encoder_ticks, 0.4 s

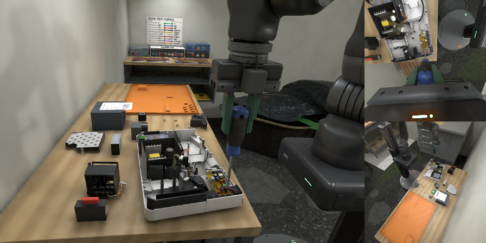R joints -31 20 98 0 62 116, 433 151 205, 0 0 -100, -100 -10 0, 32. Torso joints 490. Camera 566 523 379, -7 -91 -41, -100 6 5
1692,2277,3159,2049,2756,3365,32,490

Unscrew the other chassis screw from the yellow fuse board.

1692,2285,3168,2049,2739,3365,22,490
